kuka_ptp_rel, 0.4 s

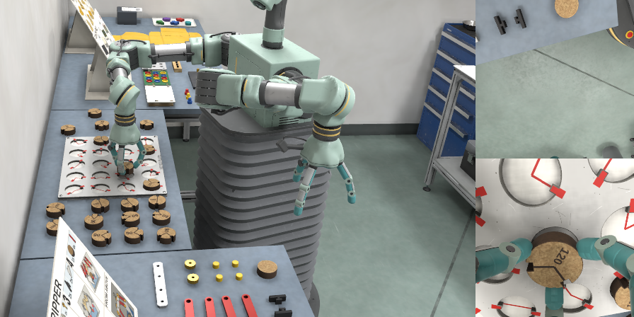R joints 85 22 -94 102 -128 103 109, 470 -59 43, 0 0 -100, -49 87 0, 45, tips 0 -31 146, 26 15 146, -27 15 146. L joints 107 16 69 111 -69 -121 0, 209 571 260, 0 0 -100, 0 -100 0, 142, tips 0 82 147, 71 -41 147, -71 -41 147. Torso joints 333. Base. Camera 903 1466 932, -42 -78 -47, -90 44 8

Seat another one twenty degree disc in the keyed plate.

R: PTP_REL {A1 -0.19, A2 -0.15, A3 -0.11, A4 -0.21, A5 -0.12, A6 -0.17, A7 0.05}
R: GRIP(29.9)
L: PTP_REL {A1 -0.01, A2 0.05, A3 0.06, A4 -0.09, A5 0.02, A6 0.02, A7 0.04}
